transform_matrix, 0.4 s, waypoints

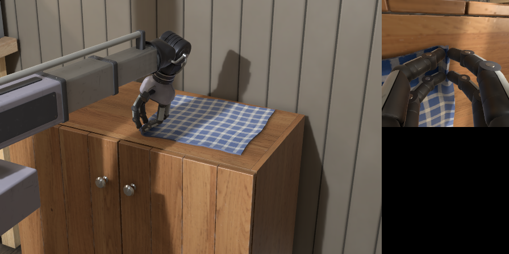R 93 744 831, -34 -2 -94, -94 -6 34, 1, tips 18 -7 147, 18 11 148, -18 9 148, -18 -7 147. Camera 922 -651 1568, -40 81 -42, 89 45 1
matrix: 0.063 -0.938 -0.340 0.093 -0.998 -0.060 -0.018 0.744 -0.003 0.341 -0.940 0.831; gripper: 0.001; thumb: 0.018 -0.007 0.147; index: 0.018 0.011 0.148; middle: -0.018 0.009 0.148; ring: -0.018 -0.007 0.147

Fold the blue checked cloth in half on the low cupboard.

matrix: 0.062 -0.802 -0.594 0.130 -0.998 -0.050 -0.037 0.746 0.000 0.595 -0.804 0.865; gripper: 0.000; thumb: 0.018 0.004 0.142; index: 0.018 -0.008 0.139; middle: -0.018 -0.009 0.139; ring: -0.018 0.007 0.140
